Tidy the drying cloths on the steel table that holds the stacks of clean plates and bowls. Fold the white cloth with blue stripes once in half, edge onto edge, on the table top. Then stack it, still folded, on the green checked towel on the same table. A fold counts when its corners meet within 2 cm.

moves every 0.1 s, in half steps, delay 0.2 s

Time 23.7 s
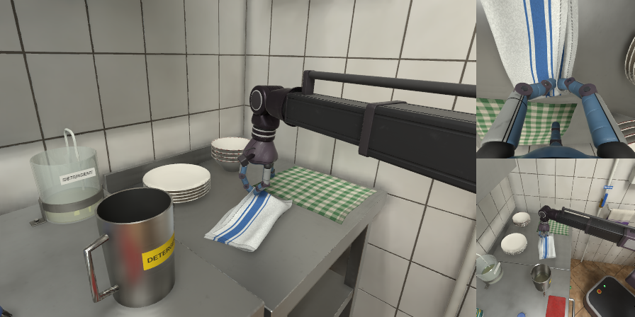C521 R513590425491599505454491588063t500494646i506507647m412551636e530529400

hold
hold
hold
hold
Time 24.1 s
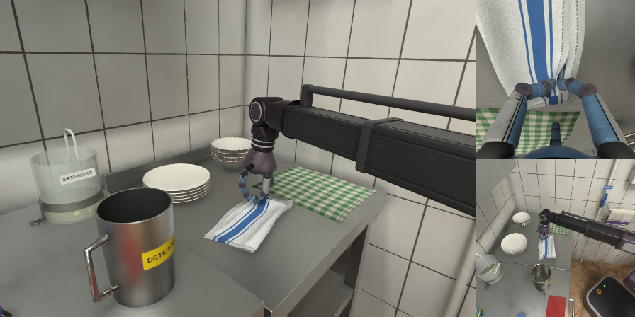C521 R513597425491599505454491588063t500494646i506507647m412551636e530536400

Rt500492499i507501500
hold
Rt500490500i507502500
Rt500487502i507504500
Rt500485502i507504500
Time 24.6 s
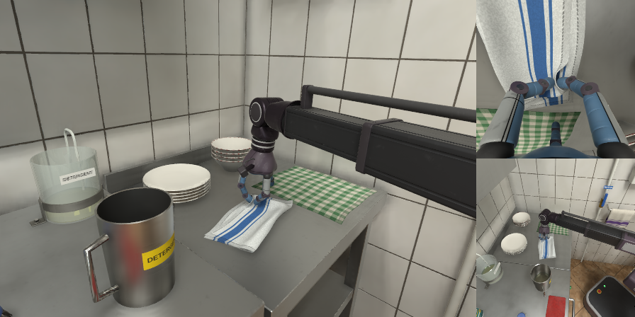C521 R513597425491599505454491588070t500487645i512507646m412551636e530536400

Rt500485502
Rt500485501
Rt500485500
Rt500485499
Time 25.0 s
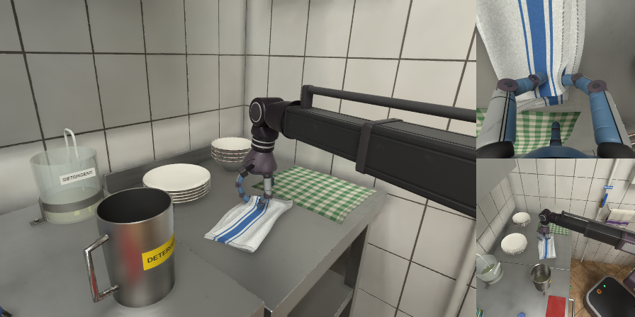C521 R513597425491599505454491588087t500469647i519511646m412551636e530536400

hold
hold
hold
hold
